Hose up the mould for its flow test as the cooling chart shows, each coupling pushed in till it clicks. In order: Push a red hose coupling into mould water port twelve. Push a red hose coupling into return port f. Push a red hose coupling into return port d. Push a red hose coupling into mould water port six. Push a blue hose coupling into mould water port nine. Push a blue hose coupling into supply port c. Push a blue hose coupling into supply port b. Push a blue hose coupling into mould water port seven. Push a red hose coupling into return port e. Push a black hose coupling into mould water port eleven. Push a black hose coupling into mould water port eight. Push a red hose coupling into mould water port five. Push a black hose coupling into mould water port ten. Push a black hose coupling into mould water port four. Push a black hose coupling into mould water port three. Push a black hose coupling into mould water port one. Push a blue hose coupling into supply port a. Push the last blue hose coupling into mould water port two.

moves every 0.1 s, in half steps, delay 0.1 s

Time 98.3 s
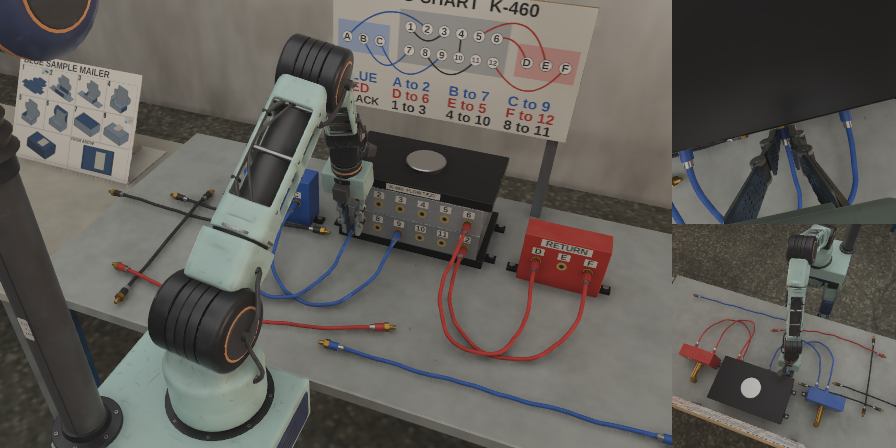C537 R507717533509597521593500464016e492592454

R506498517
R505498509
R501498502
R500498496
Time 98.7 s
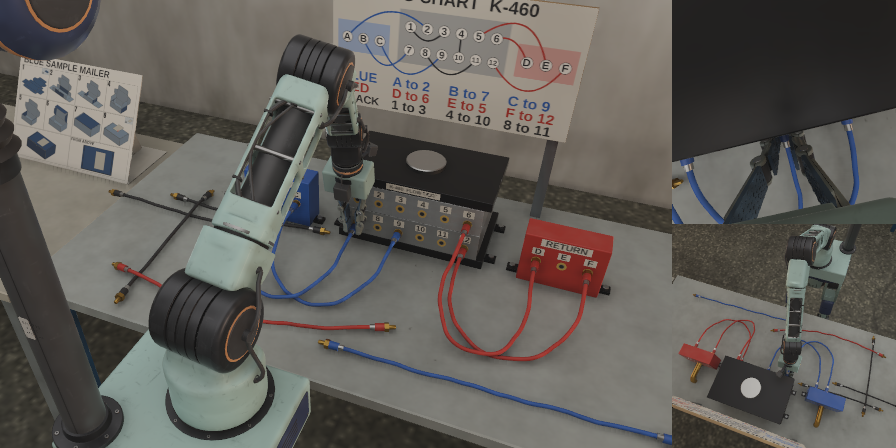C537 R507717533509597522593500464015e492590454

hold
R500498496
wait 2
R500498500
R503496505
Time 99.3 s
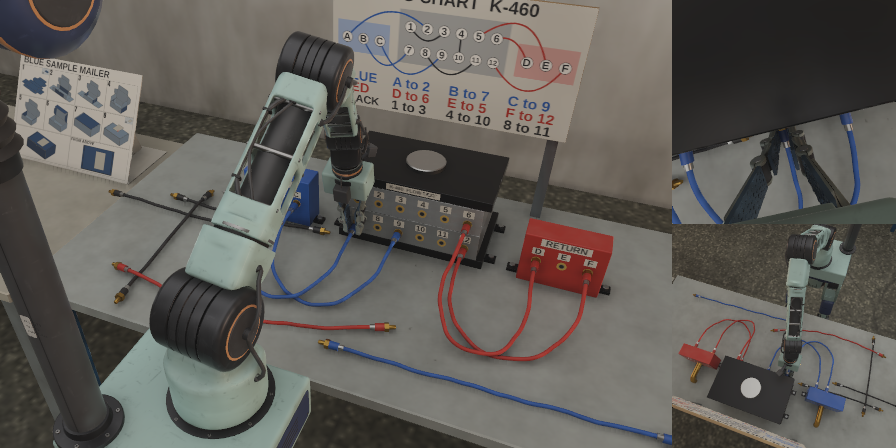C537 R507717533509597524593500464015e491590453

R506496515
R510496524
R511496526
R511496526
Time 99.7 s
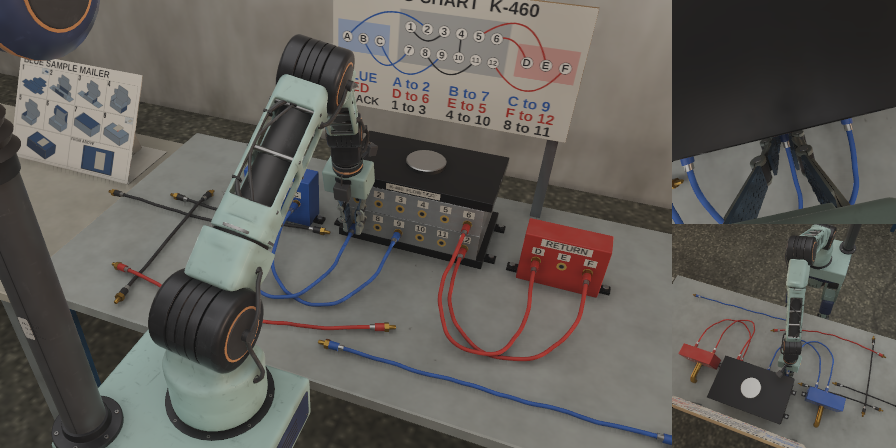C537 R507717534508597521593500464015e492592454

R505496513
R500496504
R496496497
R495496491e500488491
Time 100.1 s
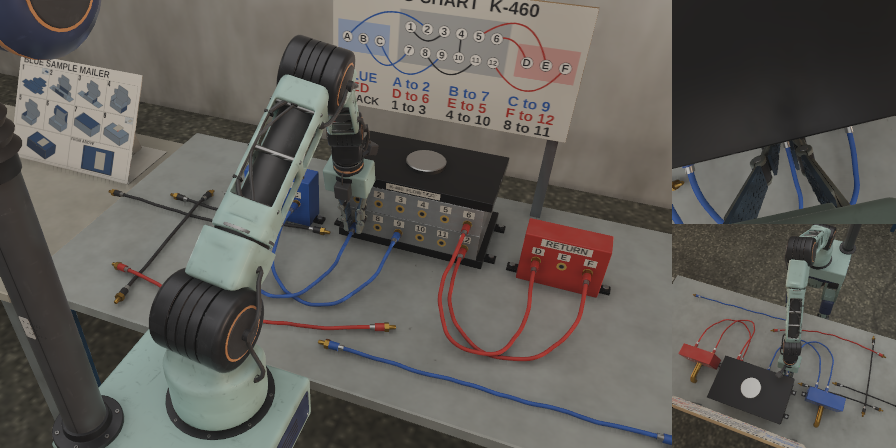C537 R508717534509597523593500464015e491590454

R495496489e503492492
hold
hold
hold
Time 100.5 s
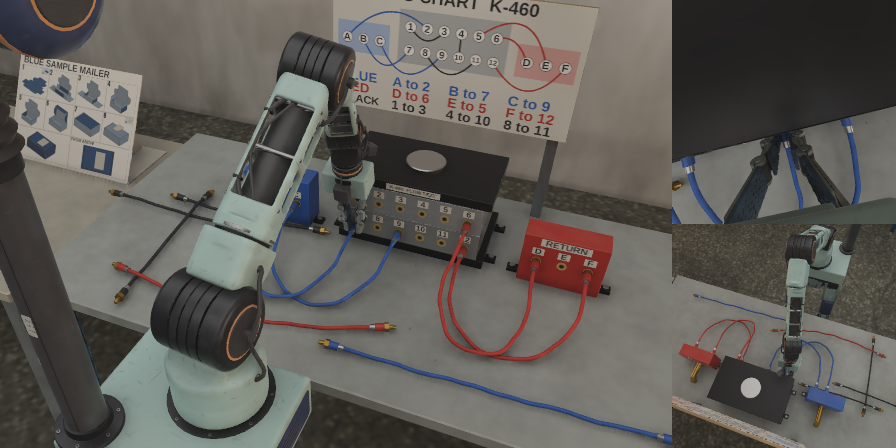C537 R508717534510596525593500464015e492590453

R495498491498500501515
hold
hold
hold
hold
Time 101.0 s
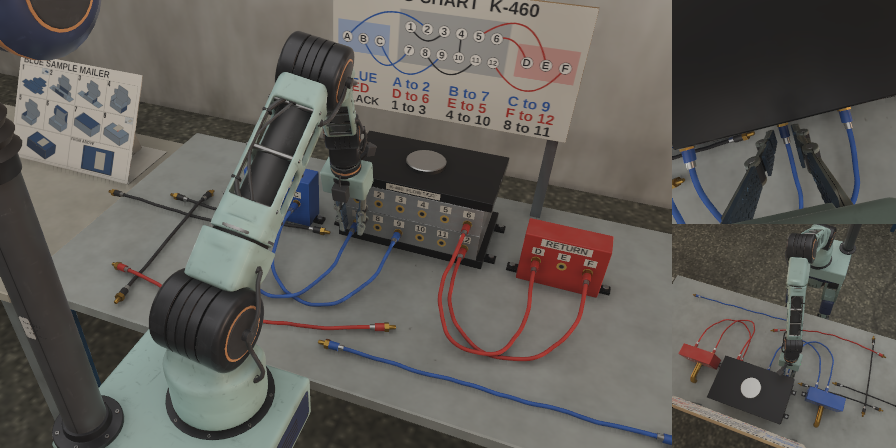C537 R507717533509597524593500464031e491590453

hold
R498488496
R497466490
R496438479500502500500
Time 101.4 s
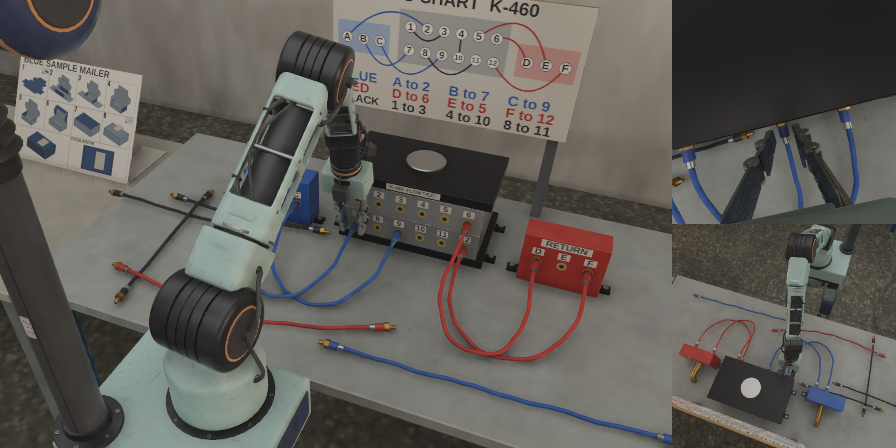C537 R507715532509597524593500464031e491587451

R496414466500506500500
R500422448500520500500
R510456432500536500500
R515486420500548500500
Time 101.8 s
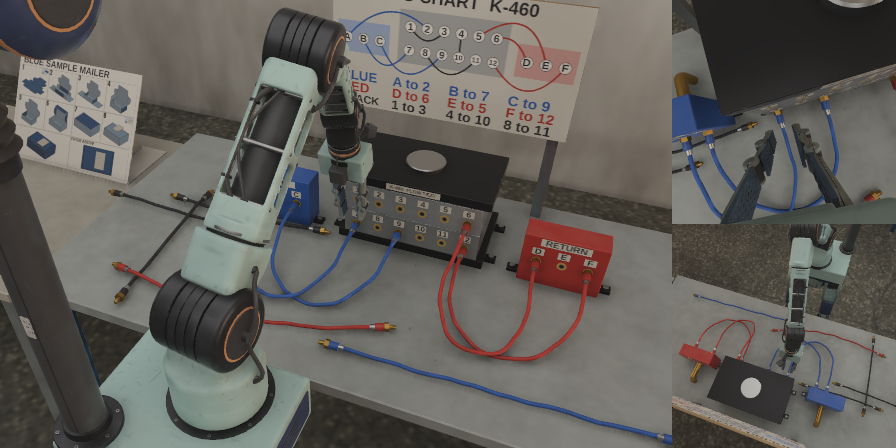C537 R507699524512596524589500454031e485574440

R519502418500554500500
R521504417499554498500
R521502417497554499500
R519498418498554501500
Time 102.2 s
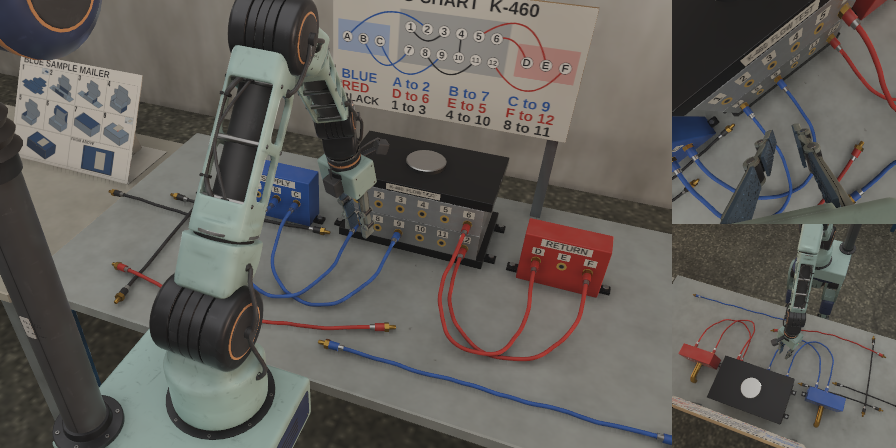C537 R511699506521596518565500424031e477568435

R517498415499556498500
R519498414499554498500
R521500413499552498500
R524512411497548499500
